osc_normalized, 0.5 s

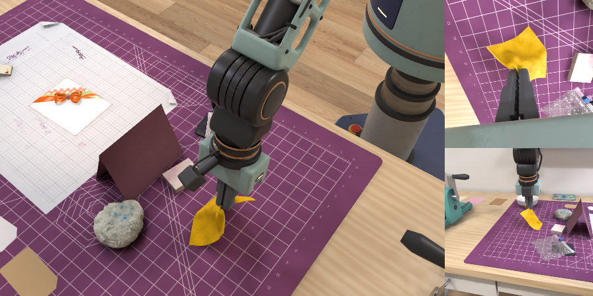R 578 484 62, 15 15 -98, 71 -70 0, 2. Camera 622 841 681, -7 -61 -79, -99 13 0

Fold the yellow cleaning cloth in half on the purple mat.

[-0.355, 0.353, -0.222, 0.000, 0.000, 0.000, 0.97]
